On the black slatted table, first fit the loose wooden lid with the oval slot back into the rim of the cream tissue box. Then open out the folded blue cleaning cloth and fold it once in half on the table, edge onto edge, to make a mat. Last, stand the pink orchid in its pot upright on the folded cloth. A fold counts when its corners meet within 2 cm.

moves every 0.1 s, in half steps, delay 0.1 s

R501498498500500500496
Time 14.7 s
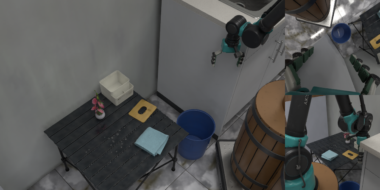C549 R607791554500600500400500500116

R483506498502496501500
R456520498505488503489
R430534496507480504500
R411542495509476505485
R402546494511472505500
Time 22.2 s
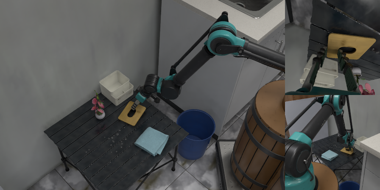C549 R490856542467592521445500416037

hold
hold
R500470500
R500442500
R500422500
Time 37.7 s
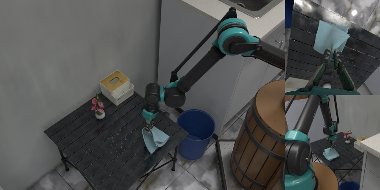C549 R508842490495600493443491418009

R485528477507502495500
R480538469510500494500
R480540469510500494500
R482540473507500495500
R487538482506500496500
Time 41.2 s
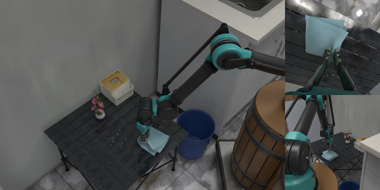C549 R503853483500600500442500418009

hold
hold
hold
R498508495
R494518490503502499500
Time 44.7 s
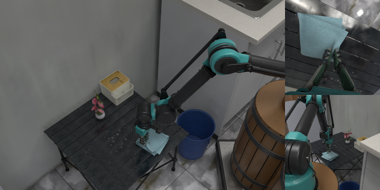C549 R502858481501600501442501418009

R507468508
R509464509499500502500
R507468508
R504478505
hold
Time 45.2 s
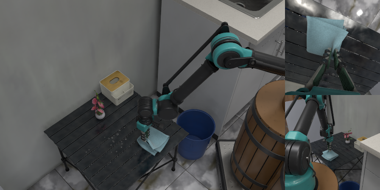C549 R503851483500600500442500418009

hold
hold
hold
R493518492
R485534486499502502500
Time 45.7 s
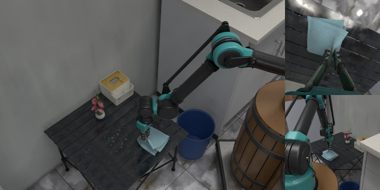C549 R503851483500600500442501418009

R480532485500508500500
R482516491500512500500
R485506494500514500500
R487500495499516502500
R487498495499516502500
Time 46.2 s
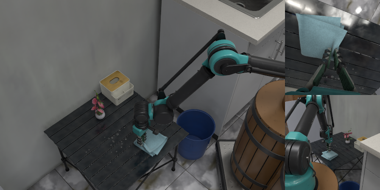C549 R498858480501600500435501424009

R486498497499516502500
R487498498500516500500
R487498498500516500500
R487498495500516500500
R487498495500516500500
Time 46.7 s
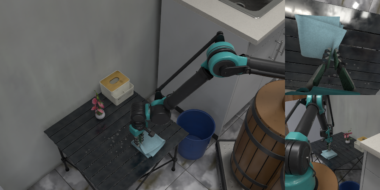C549 R495858480500600500425500434009

R488498496500516500500
R487498498500516500500
R486498497500516500500
R486498497501516503500
R488498496501516503500
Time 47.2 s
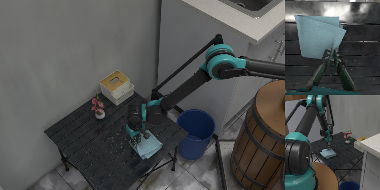C549 R491858479501600500416501446009

R490498497500514500500
R495498497500510500500
R498498499
hold
hold
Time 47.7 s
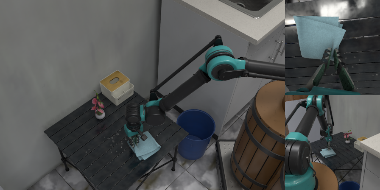C549 R489858478500600500411500454009

hold
R496498498500500500514
R493496496500500500524
R492496494
R492494494
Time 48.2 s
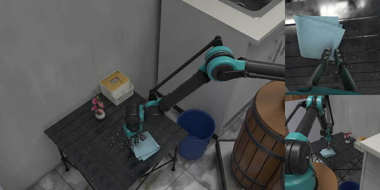C549 R488858478500600500411500454019

R494494495
hold
hold
hold
R503472499
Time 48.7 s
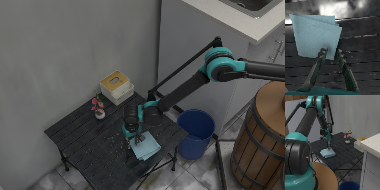C549 R487858477500600500411500454033

R508452493500498500500
R528458467502490496500
R548480441503482495500
R559496425505478494500
R562506424505478494500
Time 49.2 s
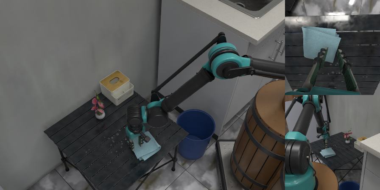C549 R494851469502600501416503446033

R549512440503482495500
R534514461502488496500
R516510481
R506502492499498497500
hold
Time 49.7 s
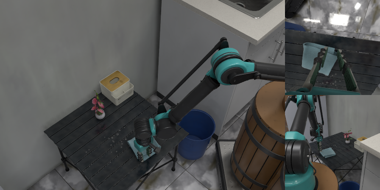C549 R503854457505600505423507437033

R500498500
R500498500500498500500
R504496502502490501500
R507494504502480501500
R508492506502470501500
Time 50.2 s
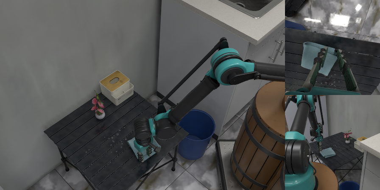C549 R503854457505600505426507433033

R510490507501466503500
R510490507501464503500
R510490507502462501500
R510490507502462501500
R511490505502462501500
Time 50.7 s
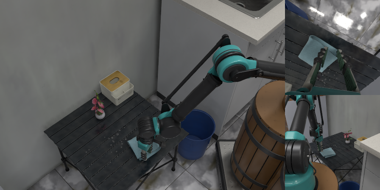C549 R506852459502600507452507413033

R510490507502462501500
R510492507502462501500
R510492507504464502500
R510494507504464502500
R511496505503462499500
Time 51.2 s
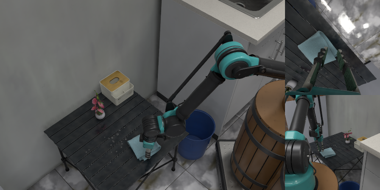C549 R508850461498600509484509402033

R512498508503462499500
R512500508504464500500
R510502507504464500500
R510502507504462500500
R510502507505462498500
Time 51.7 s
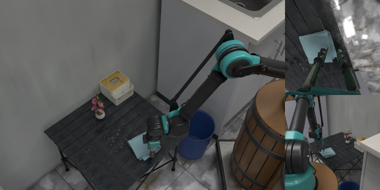C549 R511851463495599511519512402033

R510500507505464498500
R511502505504464500500
R510502507504464500500
R510502507504464500505
R508500506504470500500
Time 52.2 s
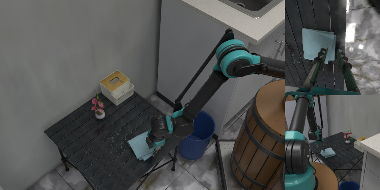C549 R513852465491599513550516415033

R507500504504478500500
R504498502502488501500
R503498499
R503498499500500500500
hold
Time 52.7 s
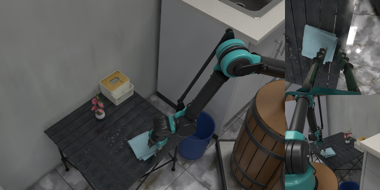C549 R514853466489598513562517423038

hold
R500496500
hold
hold
hold
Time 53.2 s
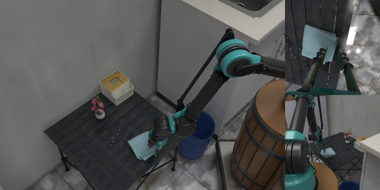C549 R514853466489598513562517423038

R500514500
R500530500
R500534500
R500524500500500500490
R498512504
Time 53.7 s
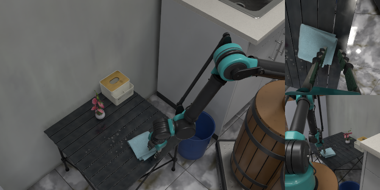C549 R514859466489598514562517423038

R495500506500500500481
R494496508
R494496508500500500477
R494498508
R495498509500500500494
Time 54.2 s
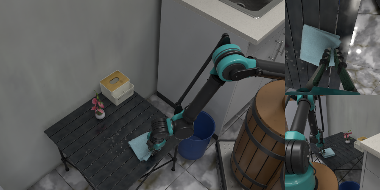C549 R512859468489598514562517423011

R496498507500500500495
R496498507
hold
R499498502
hold
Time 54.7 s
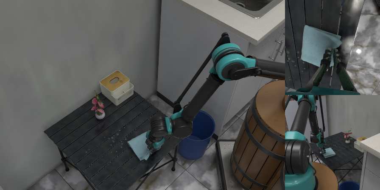C549 R511859470489599513562517423007

hold
hold
hold
R507498504500490500500
R516498508500480500500
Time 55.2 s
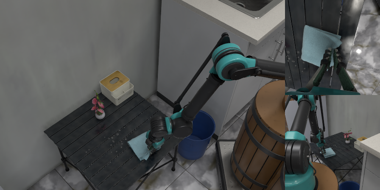C549 R511859470489599513562517424007

R522498509500472500500
R524500510500470500500
R524500510500470500500
R524498510500470500500
R524498510500470500500
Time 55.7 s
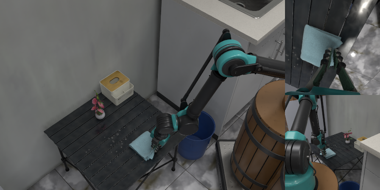C549 R517859472486598510580517442007

R523496512499470497500
R513482514496476494500
R500466513493484487500
R482448518492494480500
R468434522490500477500
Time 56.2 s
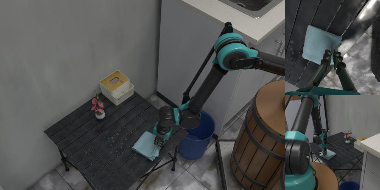C549 R520855476491599504591510459006

R459430526489502478500
R451434529491502482500
R443444532492502485500
R438456538491502486500
R433470542492500489500
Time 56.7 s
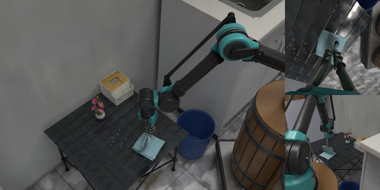C549 R507838483509600496590490458006

R430480545494500490500
R427494541
R428508544498500499500
R432526541502500505500
R437538540504500509500
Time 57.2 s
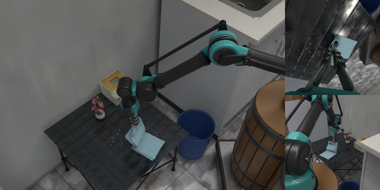C549 R488837495515598491589482459006

R448542532505500512500
R459540524507500513500
R476524512
hold
hold
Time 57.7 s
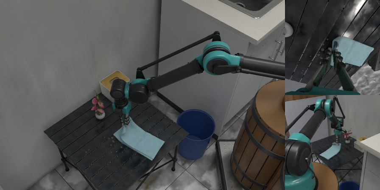C549 R477846502508600495590490458006

hold
hold
hold
hold
hold
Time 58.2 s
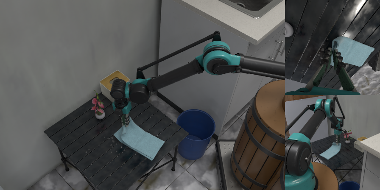C549 R477846502508600496590491458006

R499514502504500509500
R494530504508500515500
R492536503511500519500
R493538505512500520500
R494536504511500517500
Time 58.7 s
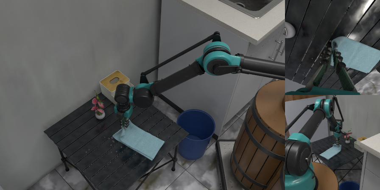C549 R475853502497600501591503458006

R494530504510500516500
R496518503506500510500
hold
hold
hold
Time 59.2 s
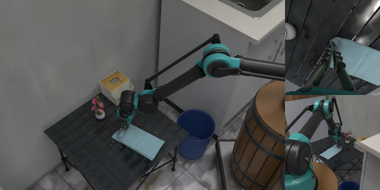C549 R474859503489599507590513458006

R501494498500500500520
R500492500500500500526
R496488503
R493486505
R494488504
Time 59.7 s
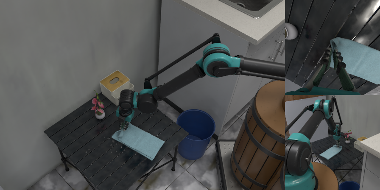C549 R474857503489599507590513458010

hold
hold
hold
hold
hold
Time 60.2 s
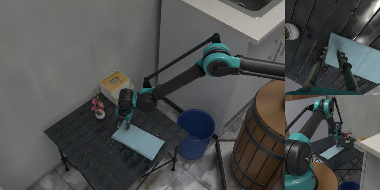C549 R473857504489599507590513458032

R496472503
R491446504500502500500
R496442498499512502500
R505456489497524501500
R512472481497532501500
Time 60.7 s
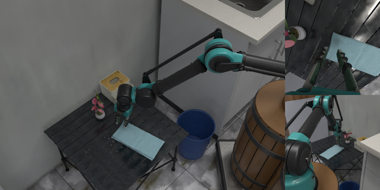C549 R472848504489599507587513453032

R515486476498536499500
R518494473496536498500
R520494474496536500500
R519494476496538500500
R517494475496538500500
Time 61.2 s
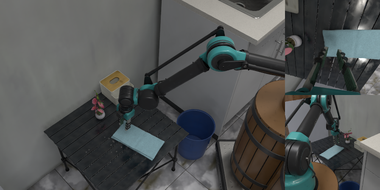C549 R476845498491599507567511427032

R517494475496536498500
R519494476496536498500
R519494476496536500500
R519496476496536500500
R516498477496536498500
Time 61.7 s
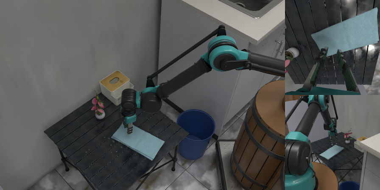C549 R481844491494600506539508408032

R516502477496536498500
R516504477498536499500
R515506476498536499500
R514508478498536499500
R515510479498538499500
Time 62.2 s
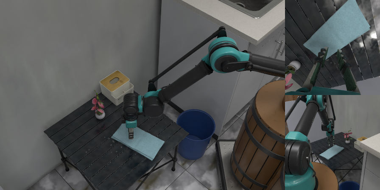C549 R485846485497600505506505400032

R515510479499538497500
R514510478499536497500
R514510478498536499500
R516510477498536499500
R516510477498536499500
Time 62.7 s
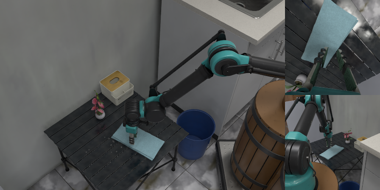C549 R489850479500600505472504404032

R514508478498536499500
R511506483498530499500
R509504487498522499500
R506502492498512499500
hold
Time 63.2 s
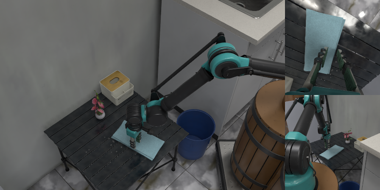C549 R491852475502600503448504415032

hold
hold
R489514503
R478530509
R478534509500502500500
